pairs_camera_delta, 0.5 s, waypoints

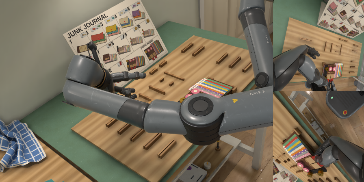R 297 41 1083, -84 -9 53, 27 79 55, 0, tips 17 40 123, 24 53 125, 6 52 125, -14 43 56. L -1 -18 1003, 92 -3 38, 30 -55 -78, 83, tips 17 3 123, 28 -96 125, 6 -97 125, -13 -40 67. Base. Camera 1581, -14 -78 -61

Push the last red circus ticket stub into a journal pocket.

R: position x=-4 y=-2 z=+4 rotation rx=+0.0 ry=+0.0 rz=-0.1 thumb thumb_x=+1 thumb_y=+11 thumb_z=-4 index index_x=+0 index_y=-6 index_z=-2 middle middle_x=+0 middle_y=-4 middle_z=-2 ring ring_x=+0 ring_y=+0 ring_z=+0 | L: position x=+0 y=+0 z=+0 grip=-1 thumb thumb_x=+0 thumb_y=+0 thumb_z=+0 index index_x=+0 index_y=+1 index_z=+0 ring ring_x=+0 ring_y=+0 ring_z=+0 | base forward=+0 left=+0 turn_left=+0.0
